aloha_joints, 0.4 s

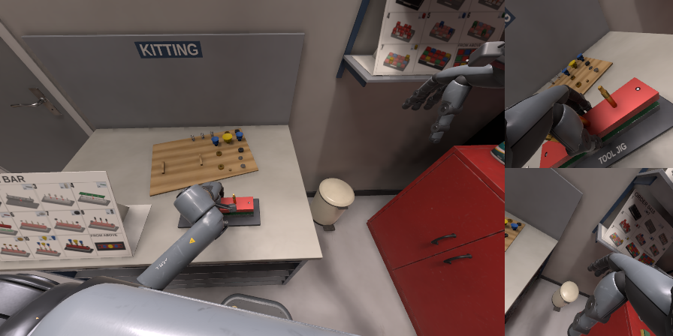R joints 53 105 -31 130 88 -70 50, 521 -295 1266, 0 0 -100, 100 0 0, 96, tips 17 -13 122, 29 106 123, 6 107 125, -18 107 121. L joints -15 27 -31 133 -12 -79 49, 419 188 922, 0 -2 -100, -98 -21 1, 43, tips 16 -15 124, 26 -75 125, 6 -75 124, -14 -43 56. Torso joints 749. Base. Head 10 50. Camera 127 13 1499, 63 11 -77, 17 -98 0
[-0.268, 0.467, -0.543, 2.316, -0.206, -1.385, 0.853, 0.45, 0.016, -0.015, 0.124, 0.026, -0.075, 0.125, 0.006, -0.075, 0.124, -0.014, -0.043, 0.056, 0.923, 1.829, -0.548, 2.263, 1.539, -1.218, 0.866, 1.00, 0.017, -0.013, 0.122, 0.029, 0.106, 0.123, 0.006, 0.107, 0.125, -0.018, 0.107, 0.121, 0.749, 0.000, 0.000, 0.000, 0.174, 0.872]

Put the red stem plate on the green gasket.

[-0.265, 0.464, -0.545, 2.314, -0.207, -1.387, 0.852, 0.30, 0.022, -0.058, 0.109, 0.024, -0.051, 0.118, 0.006, -0.053, 0.116, -0.013, -0.043, 0.056, 0.922, 1.834, -0.548, 2.264, 1.541, -1.215, 0.866, 1.00, 0.017, -0.013, 0.122, 0.029, 0.106, 0.124, 0.006, 0.107, 0.125, -0.018, 0.107, 0.121, 0.749, 0.000, 0.000, 0.000, 0.174, 0.872]
